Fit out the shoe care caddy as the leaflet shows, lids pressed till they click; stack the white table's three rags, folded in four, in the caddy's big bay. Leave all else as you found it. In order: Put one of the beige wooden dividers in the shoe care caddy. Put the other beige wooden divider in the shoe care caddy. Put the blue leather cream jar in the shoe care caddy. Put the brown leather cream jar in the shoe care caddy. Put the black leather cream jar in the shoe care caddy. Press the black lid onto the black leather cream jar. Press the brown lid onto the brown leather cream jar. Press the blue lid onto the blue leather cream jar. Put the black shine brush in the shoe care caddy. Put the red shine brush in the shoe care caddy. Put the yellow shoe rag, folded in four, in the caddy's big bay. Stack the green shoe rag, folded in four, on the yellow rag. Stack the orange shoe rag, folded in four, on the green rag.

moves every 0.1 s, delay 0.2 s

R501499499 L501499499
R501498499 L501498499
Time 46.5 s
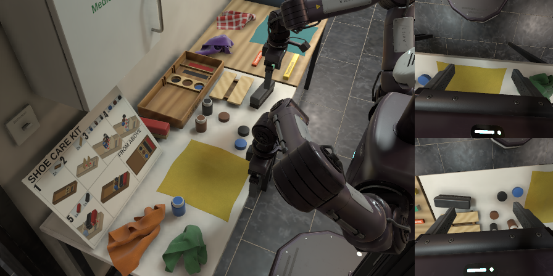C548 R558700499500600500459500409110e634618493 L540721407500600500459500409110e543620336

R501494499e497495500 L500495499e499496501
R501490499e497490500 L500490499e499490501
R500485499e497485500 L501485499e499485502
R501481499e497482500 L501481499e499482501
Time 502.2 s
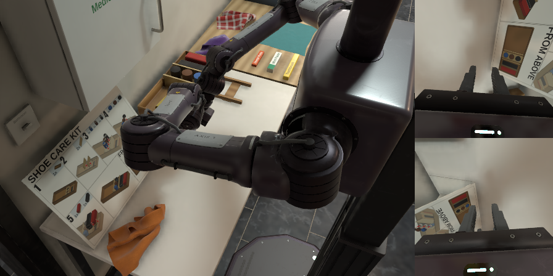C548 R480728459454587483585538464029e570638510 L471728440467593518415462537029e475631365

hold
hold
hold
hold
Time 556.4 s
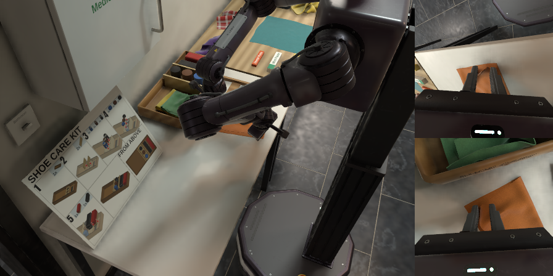C548 R500753499486596523559489580020e546644532 L554752485517586548436546439022e498653403

hold
hold
R501499499 L501500499500500500494
R500499498 L501500498500500500495
R499499494 L501499496
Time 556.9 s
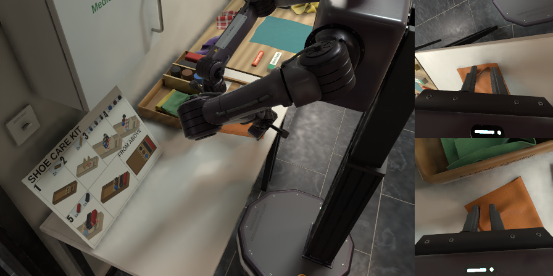C548 R500753499486596523559489580020e546644532 L554752485517586548436546439025e498653403

R498499490500500500505 L500499493500500500506
R497499487 L499499491
R497499486500500500503 L498499490e500500488
R497497486 L499498490e501501485
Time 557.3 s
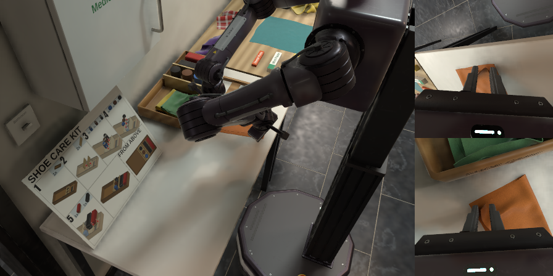C548 R499753496486596523559489580020e546645530 L554752483517586548436546439021e498653401

R497495487 L499496490500500500503e501500485
R498491489 L499492491
R499488491500500500504 L499488492
R499486492 L498486492
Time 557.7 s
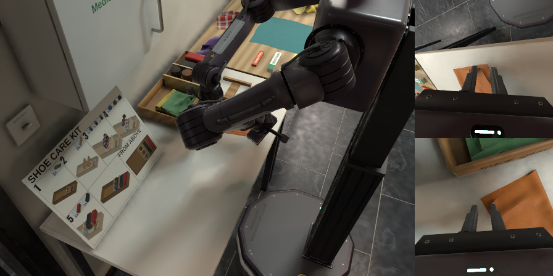C548 R497752490486596523559489580023e544645525 L553751478517586548436546439024e498653395

R499486492500500500505e495492494 L498487493500500501503
R499488493 L500489494
R500490494 L500490495
R501493497 L500494497
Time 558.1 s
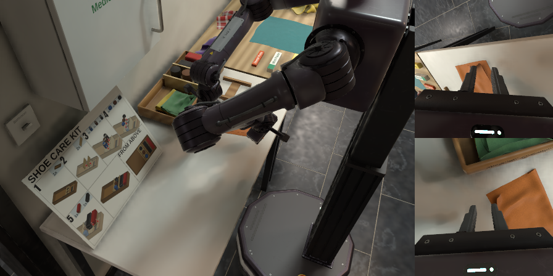C548 R496746486486596523558489580028e542643523 L552745475516586548436546439027e497649390

L500497499
R501499500 L501499500
hold
hold
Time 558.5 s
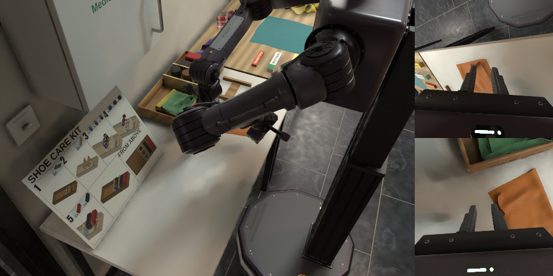C548 R496744485486596523559489580028e541641522 L552743474516586548435546439027e496648388

hold
R502499501
R503499503499501500500 L501499500500501500504
R505497507498505500500 L499498500499503501500
R508496510497509500505 L497498500498506503500
R510495513496512500500 L497497501498508504500
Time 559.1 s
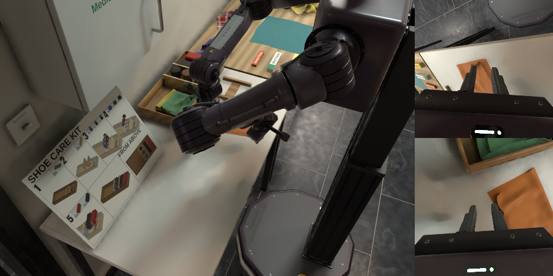C548 R496744486487596523560489579028e542641523 L551743473517586547435546440027e496647388

R512495514495513500503 L496497500498509504500e494490512
R513494515494514500500 L496497500497510504500
R513494516494514499500 L496496500497510505500
R513494515495514499500 L496496500498509505500
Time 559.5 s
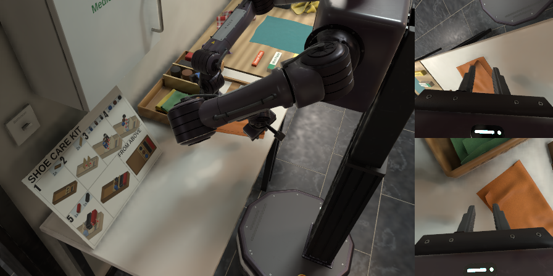C548 R500742491491598518574494567033e545641531 L549742473517589543425540447031e494644391

R513495514495514499500 L496497499498509504504
R512495514495514499500 L496497499498510504500
R512494515495514500500 L495497500497510505500
R514496514494514500500 L494497502497510505500
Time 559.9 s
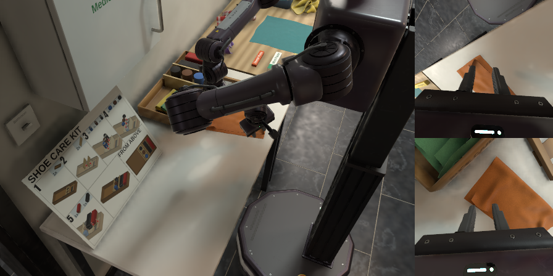C548 R506740498495599512587498550031e550642541 L547740473517591537416533458031e493641396

R515498513494514499505 L492498503497511505500
R517500512495514499500 L490499505497512505500
R518500510495515500500 L488500507497512506500e498489521
R519501509495514500500 L488501508497513506500e499489523
